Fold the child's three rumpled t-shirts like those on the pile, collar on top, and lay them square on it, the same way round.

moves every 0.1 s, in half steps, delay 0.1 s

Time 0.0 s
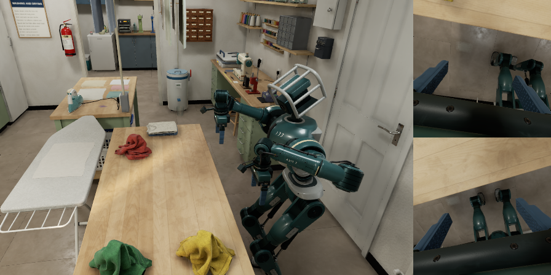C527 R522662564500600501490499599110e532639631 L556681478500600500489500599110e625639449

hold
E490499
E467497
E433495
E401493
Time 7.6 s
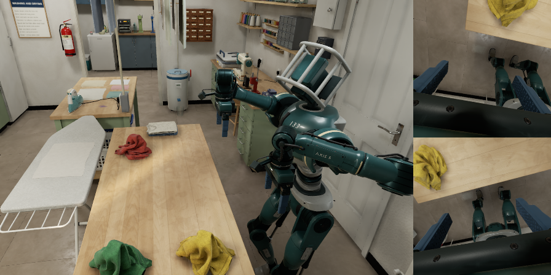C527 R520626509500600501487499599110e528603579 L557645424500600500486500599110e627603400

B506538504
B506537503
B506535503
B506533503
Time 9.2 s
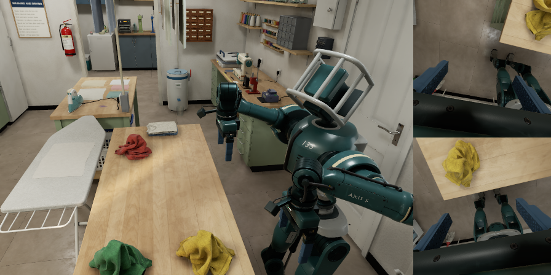C527 R520626467500600501484499599110e527603534 L559645383500600500483500599110e629603358

hold
hold
hold
hold
hold
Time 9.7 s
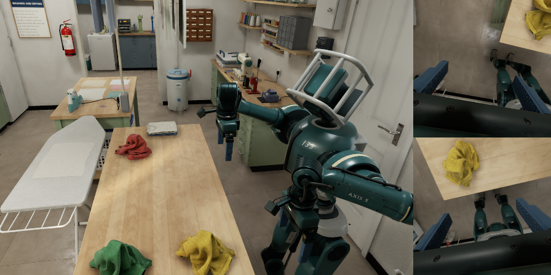C527 R520626467500600501484499599110e527603534 L559645383500600500483500599110e629603358

R501500498498500499500
R506504492497500496500
R512508486493500492500
R519510480489502490500e496508503
R524510474485502486500
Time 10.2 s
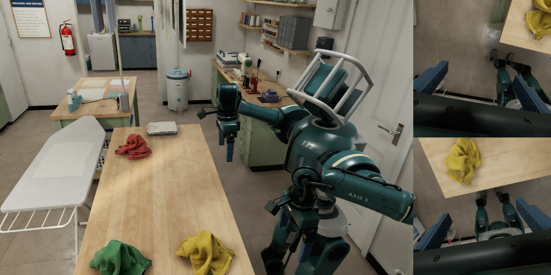C527 R521626466503600498484502599110e526605534 L559645383500600500483500599110e629603358

R531510469482504482500e496512504
R539510461478506476500
R545506458477506471500e493520505
R554502453474508467500
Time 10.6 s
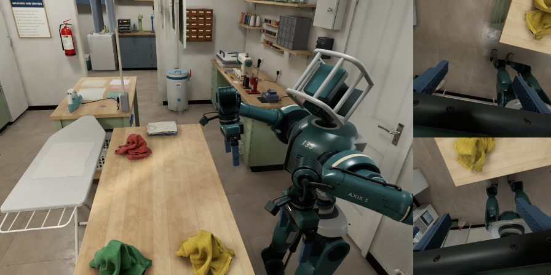C527 R528628459516598485489517598110e525608535 L559645383500600500484500599110e629603358

R560494451472510462500e494526508
R565486450472512453500e494528508
R567474451473516446500e494532508
R570462452474518440500e491538509
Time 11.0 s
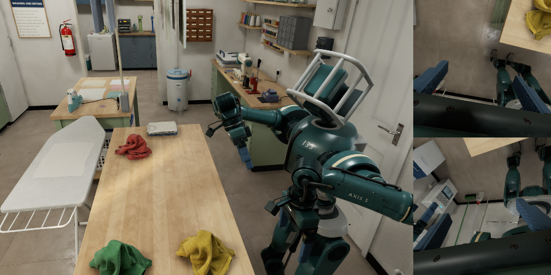C527 R541627449541585466503536593110e524613536 L559645383500600500484500599110e629603358

R569448456475520434500e493540510
R560434460478522427500e495542511
R548424466483522418500e495548511
R532412471488522412500e495548511
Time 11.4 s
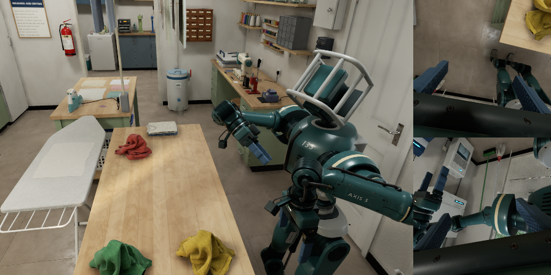C527 R555616440567551446536541584110e522621538 L559645383500600500484500599110e629603359

R514408476491522406500e496550512
R494408481496522400500
R469412487503520394500e501558512
R446420491508518390500e504550515
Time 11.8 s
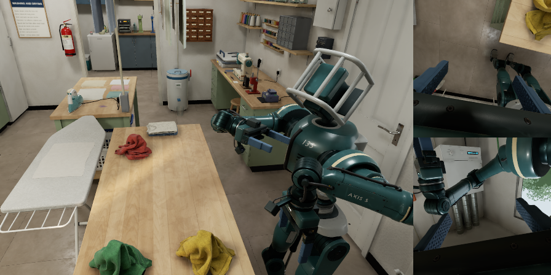C527 R558597434574498432568509573110e522631540 L559645383500600500484500599110e629603358

R427442490512514385500
R411464491516512381500
R397492492522508379500e510556516
R392522493524506380500
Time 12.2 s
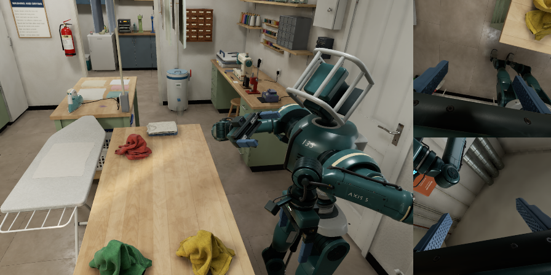C527 R543584432544455422556446563110e523643542 L559645383500600500483500599110e629602358

R397554492528504380500
R409584491531500379500
R427612490533498380500e517554515
R450634493535496384500e521556512
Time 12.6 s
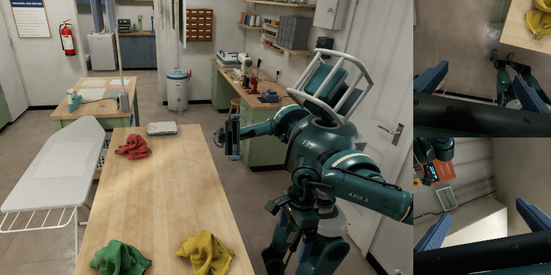C527 R521595430498455411488411545110e526653546 L559645383500600500484500599110e629603358

R474650494541494386500
R498656495544494388500e517534506
R514656494548498390500
R523650489549504392500e503508481
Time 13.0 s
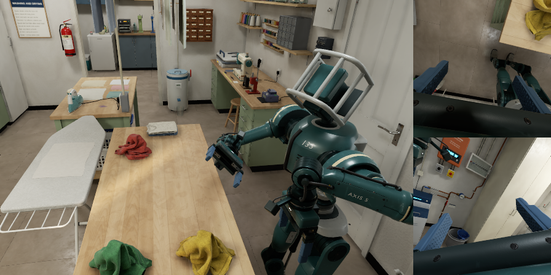C527 R515626429479496402421442520110e530663549 L559645383500600500484500599110e629603358

R522634491551512402500e493488474
R520616496550520413500e487478467
R519598503549528424500e485472463
R515586510549534433500e486468462
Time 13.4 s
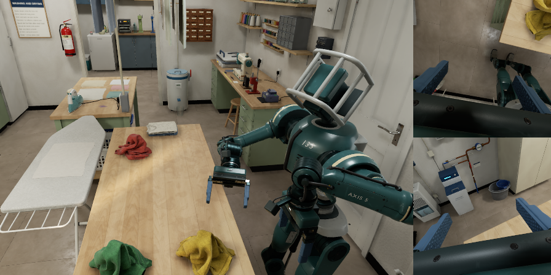C527 R520656427487545411402505517110e529663544 L559645383500600500483500599110e629603358

R513574518546536443500e489466463
R514566525547538450500
R514556529545540458500e492470467
R513546533543540463500
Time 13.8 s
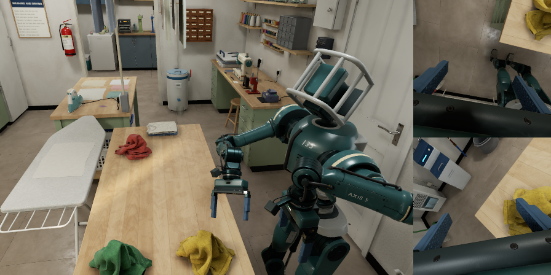C527 R524672431493577436419534549110e527657536 L559645383500600500483500599110e629602358

R511536537542540469500e494470472
R511528537538538477500
R509522536536538482500
R507518535534536486500e497478479
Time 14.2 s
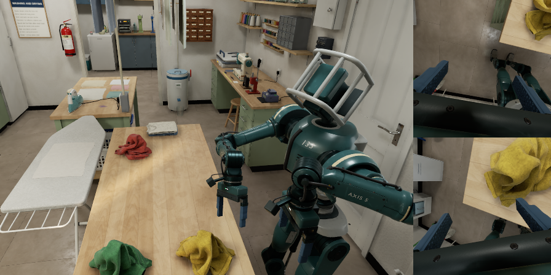C527 R527680439498593464446529579110e526651530 L559645383500600500483500599110e629602358

R506512532532532489500
R505506531528528494500
R503504526522524495500
R503502521520520496500e499484488
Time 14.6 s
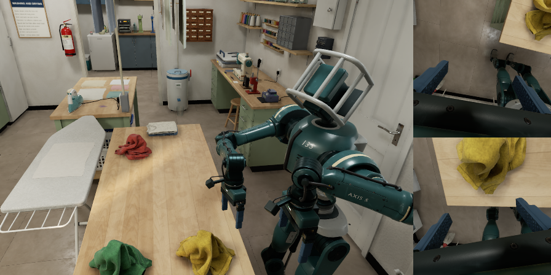C527 R528683446499599487469512594110e526647526 L559645383500600500484500599110e629603358

R502502519517516497500
R502500514512512499500
R502500510507508499500
R500500504504504500500
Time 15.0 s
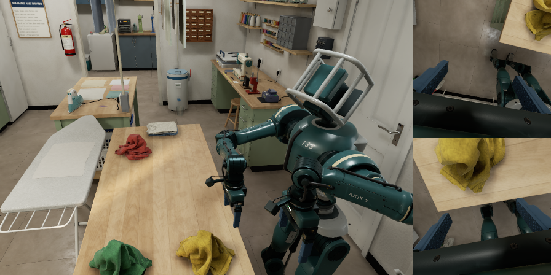C527 R529683450500600499482501598110e526645524 L559645383500600500484500599110e629603358

hold
hold
R501504498500500500460e499494502
R500510496500500500460e497490501
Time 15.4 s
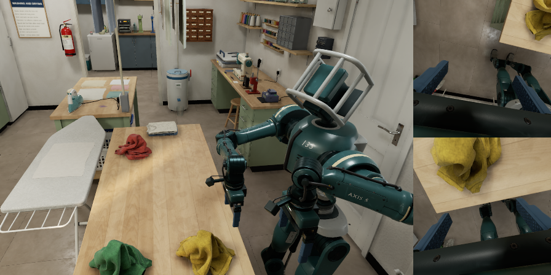C527 R529683450500600501484499599110e526645523 L559645383500600500483500599110e629603358

R497522492500500500460e498490499
R497532487498500499460
R499544484498500499460
R499554484500500500460
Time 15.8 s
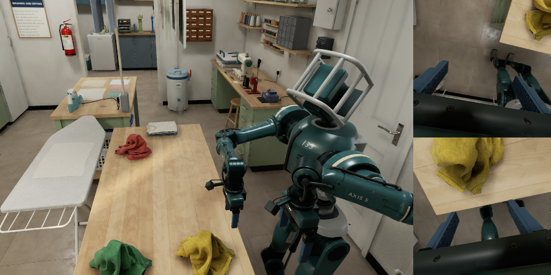C527 R528687449500600501484499599080e526643523 L559645383500600500483500599110e629603358

R497556483
R497558483
R497560487e509522491
R498562490
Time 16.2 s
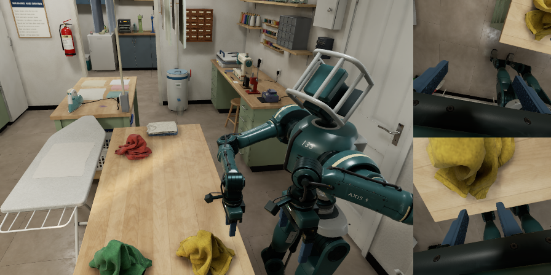C527 R528699445501600501484499599044e528649520 L559645383500600500483500599110e629603358

R498562495
R499560497
R496560498
R496558500
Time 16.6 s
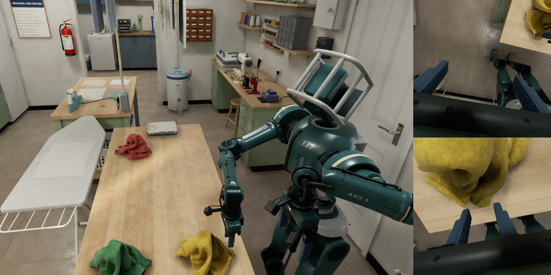C527 R528712444500600501484499599040e530655519 L559645383500600500483500599110e629603358

R496550503
R499540502
R498528499
R500518500
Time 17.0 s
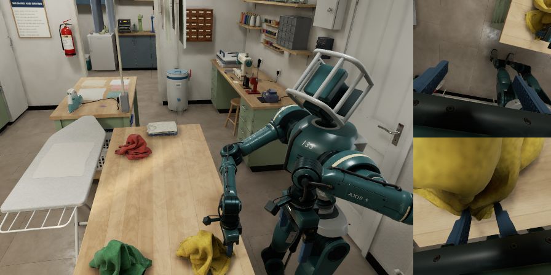C527 R527723444500600501484499599040e532660518 L559645383500600500483500599110e629603358

hold
hold
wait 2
R500502500
R500506500
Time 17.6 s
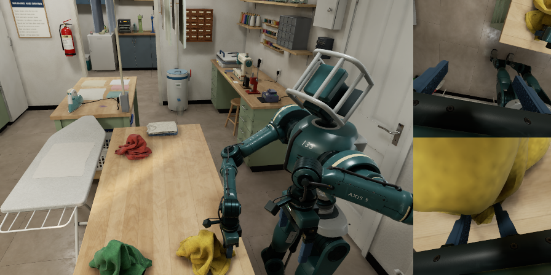C527 R527725444500600501484499599040e533661518 L559645383500600500483500599110e629603358

R500508500
R501506498
R501506498
R500506500
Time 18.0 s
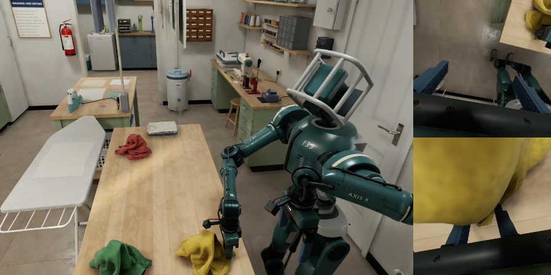C527 R527726444500600501484499599040e533661518 L559645383500600500483500599110e629603358

R500506500
R500506500
R500506500
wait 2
R500506500500500500490
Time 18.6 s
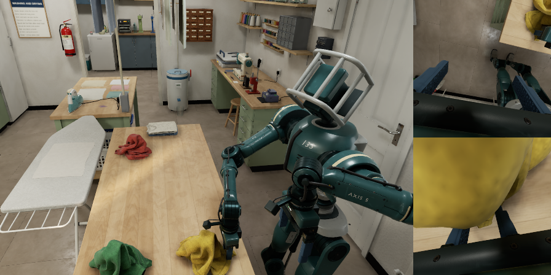C527 R527727444500600501484499599040e533662518 L559645383500600500483500599110e629603358

R500506500500500500490
R500506500500500500490
R500506500500500500490
R499506502501500498490
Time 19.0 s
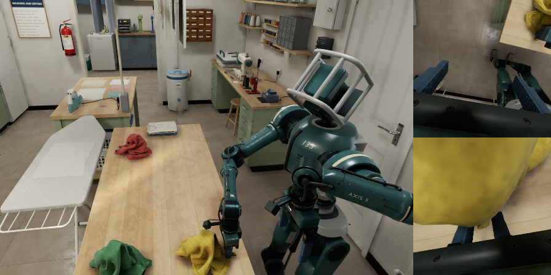C527 R527727444500600501484499599023e533662518 L559645383500600500483500599110e629603358

R501506503501500498490
R501506503500502500491
R499506502500502500494
hold
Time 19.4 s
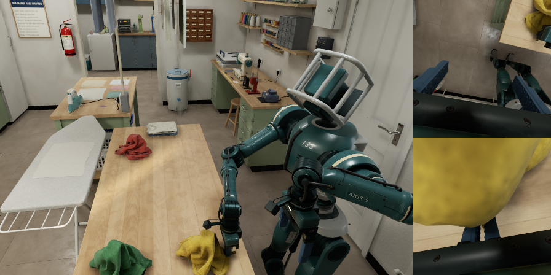C527 R527727444500600500484499599005e533662518 L559645383500600500483500599110e629603358

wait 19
R499508502
hold
R499506502
hold
hold
hold
hold
hold
hold
R499508502
hold
R499506502
hold
hold
hold
hold
hold
hold
R499508502
hold
hold
R499506502
hold
hold
hold
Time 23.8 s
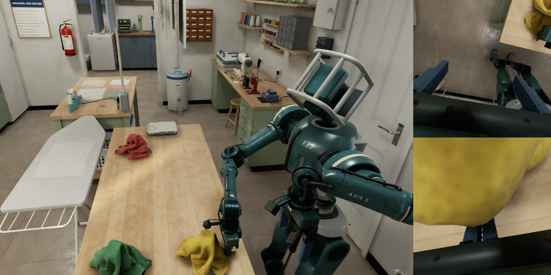C527 R527727444500600500484500599004e533662518 L559645383500600500483500599110e629603358

hold
hold
hold
R499508502
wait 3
R501502503500496500500 L498502499500502500460
R504498506500494500500 L499502502500504500460
R505488512501488498500 L497506505500506500460
R505478516501482498500 L496510507500508500460
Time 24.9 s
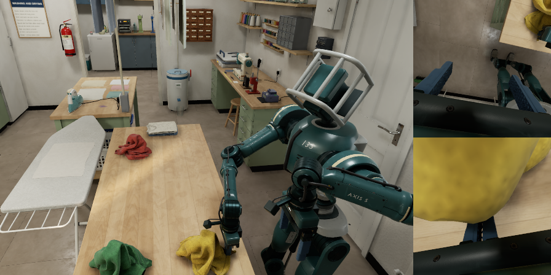C527 R527726444500600500481500598004e533662518 L559645383500600500485500599092e629603358

R504468520500476500500 L496516509500512500460
R504464524500472500500 L494520513500516500461
R501472530501468498500 L490524515500516500500
R498484530501468498500 L490524515500516500500
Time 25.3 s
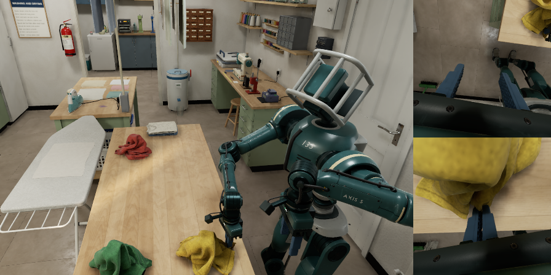C527 R528720449500600501463500593004e530659523 L558649386500600500495500600056e628603358

R496492531500468500500 L490524515500516500500
R495492533500468500500 L490526515500516500500
R495492533500468500500 L488526514500516500500
R495492533500470500500 L486522515500516500500
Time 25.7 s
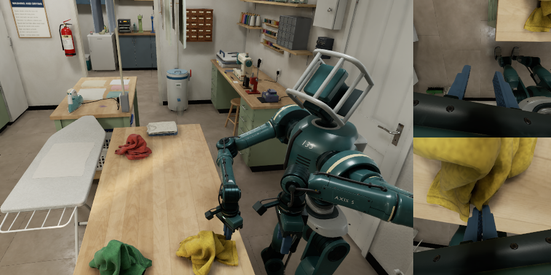C527 R527718456500600501442500582004e528657530 L556654389501600500507500600040e625601359

R494492535500470500500 L484524514500518500500
R496492536500468500500e490482533 L485526513500518500500
R495492538500468500500 L487528513499516502500
R492490538500468500500 L486528515501516503500
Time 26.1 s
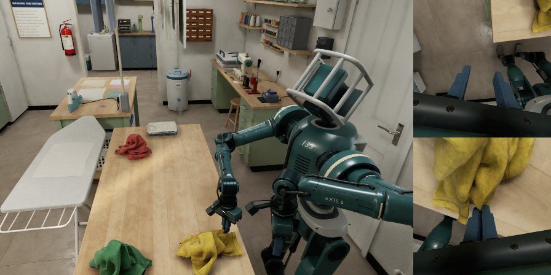C527 R526716464500600500425500566004e526655537 L552660392501600500519500598040e620598359

R491492540501468498500 L482528518502518501500
R491496540503468499500 L480528519500516500500
R491498540502468501500 L480530519500516500500
R492498543500470500500 L480530519500516500500
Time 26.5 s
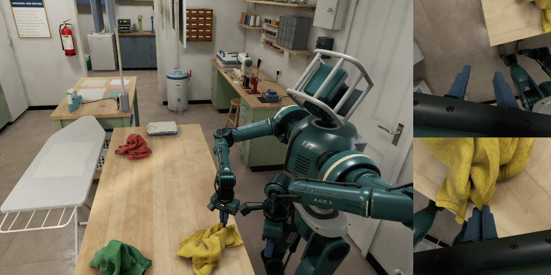C527 R524714472500600501411500546004e525652545 L549666396501600500531500595040e614596361

R490498547500470500500 L480532519500516500500
R488498547500468500500 L479534521502518501500
R487498549500468500500 L477534520502518501500
R489498550501468498500 L473532518500516500500
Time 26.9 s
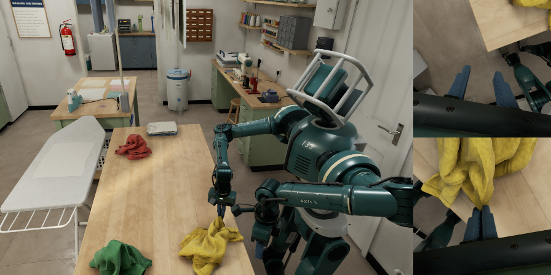C527 R521714482500600501403499524004e525650555 L544673400501600500543500590040e606594363

R486500551501468498500 L472532520500516500500
R483500552500470500500 L474532521499516502500
R485500544500474500500 L479528516499514502500
R489498532500480500500 L485522513502510501500
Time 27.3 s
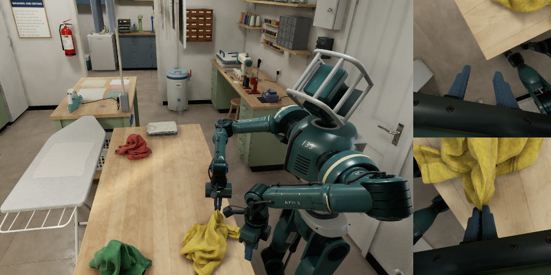C527 R517714493500600501400500502004e527648565 L538680404501600499554500584040e596593366

R494500521500486500500e505488518 L489516508502506501500
R497502514500492500500 L493510505500504500500
hold
hold
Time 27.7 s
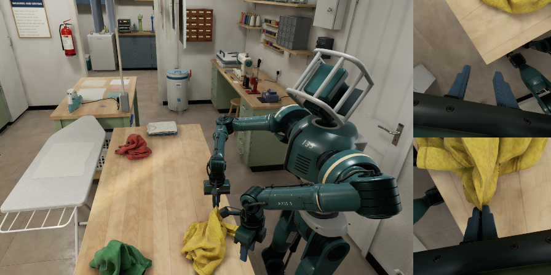C527 R516714498500600500400500493004e528646570 L536683406501600500558500582040e591593368

hold
hold
hold
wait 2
L500500496
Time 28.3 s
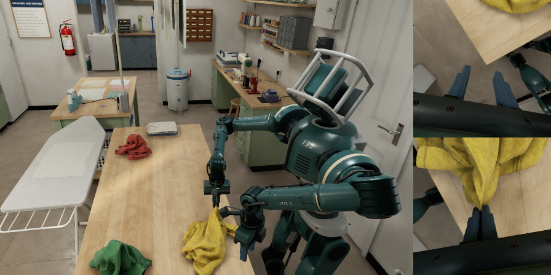C527 R516714498500600500400500493004e528646570 L536683406501600500558500582040e590593368

L502498487499496502500
L503496477499490502500
L505494467499484502500
L509492455499478502500
